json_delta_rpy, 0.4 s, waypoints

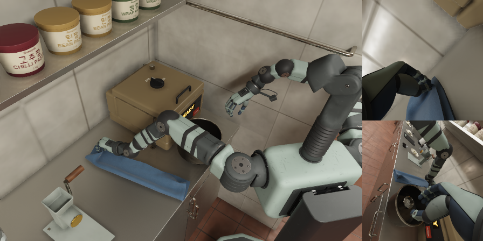R 414 90 274, -2 10 -99, -17 98 10, 28, tips 13 19 105, 17 60 105, 3 59 106, -10 60 102. L 517 672 30, 32 44 -84, -50 -67 -54, 0, tips 12 -32 105, 18 -43 106, 3 -43 106, -11 -39 103. Camera -389 519 1086, 69 -17 -71, -19 -98 5

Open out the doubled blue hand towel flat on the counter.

{"right": {"position": {"x": -0.3, "y": -0.1, "z": 0.1}, "thumb": {"thumb_x": 0.1, "thumb_y": -0.4, "thumb_z": -0.7}, "index": {"index_x": 0.1, "index_y": 0.6, "index_z": -0.6}, "middle": {"middle_x": 0.0, "middle_y": 0.4, "middle_z": -0.2}, "ring": {"ring_x": 0.2, "ring_y": 0.1, "ring_z": 0.5}}, "left": {"position": {"x": -0.5, "y": -1.3, "z": 1.5}, "rotation": {"roll": -2.8, "pitch": 1.7, "yaw": 0.0}, "thumb": {"thumb_x": 0.9, "thumb_y": -1.6, "thumb_z": -0.5}, "index": {"index_x": -0.8, "index_y": -3.7, "index_z": -0.3}, "middle": {"middle_x": 0.3, "middle_y": -3.2, "middle_z": -1.0}, "ring": {"ring_x": 0.0, "ring_y": -8.5, "ring_z": -0.2}}}
